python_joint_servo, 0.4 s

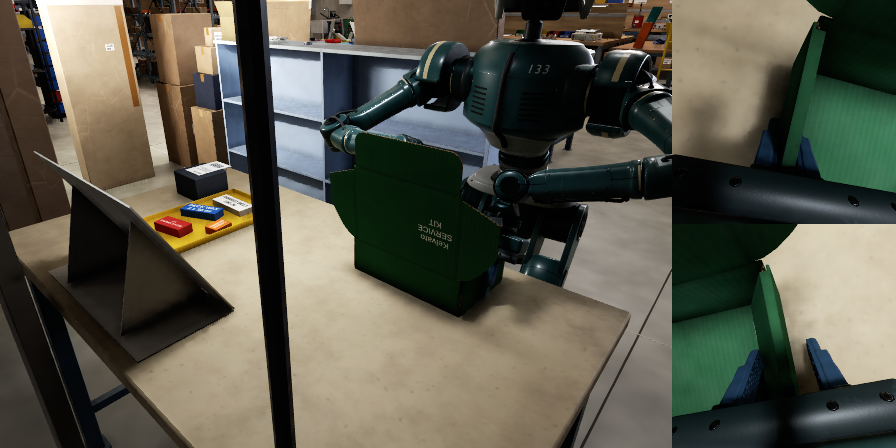R joints 57 35 -75 116 -140 91 -105, 451 -107 44, 41 0 -91, -2 -100 -1, 51. L joints 78 41 -102 115 -131 71 -97, 457 139 21, 40 -1 -92, -1 -100 1, 13. Torso joints 370. Base. Camera 1195 443 527, -66 -61 -43, -67 74 -1
right.servo_j([0.993, 0.612, -1.304, 2.021, -2.436, 1.582, -1.830])
right.gripper.move(0.051)
left.servo_j([1.360, 0.721, -1.779, 2.001, -2.281, 1.241, -1.693])
left.gripper.move(0.013)
torso.move(0.370)
base.move(0.000, 0.000, 0.000)

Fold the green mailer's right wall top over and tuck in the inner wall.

right.servo_j([0.983, 0.612, -1.317, 1.998, -2.450, 1.567, -1.832])
right.gripper.move(0.017)
left.servo_j([1.340, 0.712, -1.794, 1.989, -2.329, 1.229, -1.671])
torso.move(0.369)
